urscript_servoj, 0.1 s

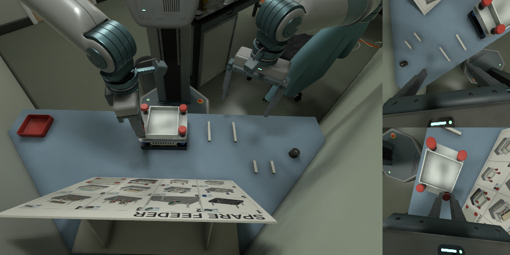R joints 119 9 -129 93 -58 59 143, 611 -23 112, 0 0 -100, 98 20 0, 24. L joints 94 56 -87 119 -85 95 -145, 521 296 128, 0 0 -100, -46 -89 0, 128. Torso joints 625. Base. Camera 921 121 578, -56 1 -83, -1 100 2
servoj([2.0836, 0.1558, -2.2538, 1.6194, -1.0064, 1.0283, 2.4880]) # right
rq_move(208) # right
servoj([1.6371, 0.9835, -1.5135, 2.0730, -1.4842, 1.6502, -2.5260]) # left
rq_move(0) # left
set_torso([0.625])
set_base([0.000, 0.000, 0.0000])

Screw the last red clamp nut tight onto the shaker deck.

servoj([2.1279, 0.1201, -2.3260, 1.6207, -0.9271, 0.9725, 2.8854]) # right
rq_move(255) # right
set_base([0.000, 0.000, 0.0003])
